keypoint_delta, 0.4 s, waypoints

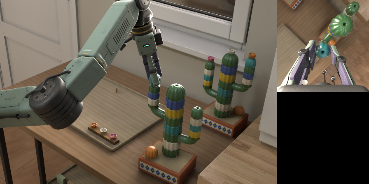R 62 546 1035, 27 96 2, 7 0 -100, 34. Base. Camera 860, 1 50 86, 100 -3 0

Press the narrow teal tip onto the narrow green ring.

R501507499501501489500501509 B500500500
